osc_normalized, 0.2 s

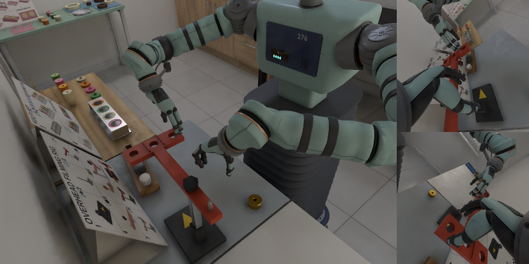R 486 -101 271, 0 0 -100, 13 99 0, 60, tips 13 3 105, 21 76 105, 6 76 105. L 498 97 256, 1 1 -100, -30 95 0, 57, tips 13 -5 104, 20 -74 105, 5 -75 105. Base. Camera 796 450 761, -45 -62 -64, -76 65 -9

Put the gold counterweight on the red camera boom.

[0.000, 0.002, 0.000, 0.000, 0.000, 0.000, -0.49, 0.000, 0.000, 0.000, 0.000, 0.000, 0.000, 0.000, 0.000, 0.000, -0.232, 0.029, -0.142, -0.003, 0.003, 0.263, -0.59, 0.000, 0.000, 0.000, 0.000, 0.000, 0.000, 0.001, 0.006, 0.001, 0.000, 0.000, 0.000]
